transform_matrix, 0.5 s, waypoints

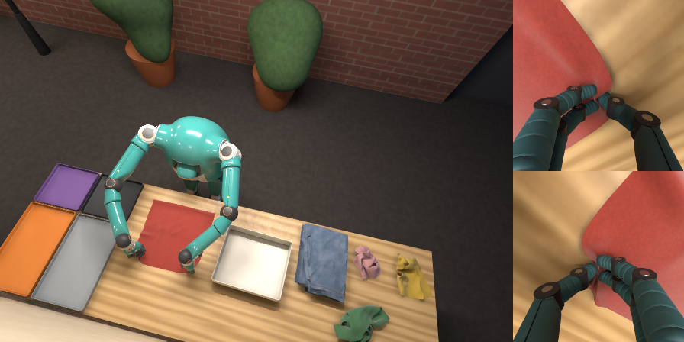R 620 -150 818, 4 4 -100, -71 70 0, 0, tips 0 -10 146, 12 6 147, -12 7 148. L 619 155 818, 4 -4 -100, 71 71 0, 0, tips 0 8 146, 12 -9 146, -12 -6 148. Base. Camera 837 501 2483, -48 -7 -87, -23 97 5
right matrix: -0.703 -0.710 0.041 0.620 -0.709 0.704 0.038 -0.150 -0.056 -0.002 -0.998 0.818; gripper: 0.000; thumb: 0.000 -0.010 0.146; index: 0.012 0.006 0.147; middle: -0.012 0.007 0.148
left matrix: -0.705 0.708 0.042 0.619 0.707 0.706 -0.043 0.155 -0.060 0.000 -0.998 0.818; gripper: 0.000; thumb: 0.000 0.008 0.146; index: 0.012 -0.009 0.146; middle: -0.012 -0.006 0.148
base: 0.000 0.000 0.000

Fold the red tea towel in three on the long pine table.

right matrix: -0.704 -0.709 0.038 0.621 -0.708 0.705 0.036 -0.151 -0.053 -0.002 -0.999 0.816; thumb: 0.000 0.018 0.130; index: 0.012 -0.016 0.136; middle: -0.012 -0.016 0.136
left matrix: -0.706 0.708 0.040 0.619 0.706 0.707 -0.040 0.156 -0.057 0.000 -0.998 0.814; thumb: 0.000 -0.021 0.129; index: 0.012 0.011 0.136; middle: -0.012 0.016 0.135
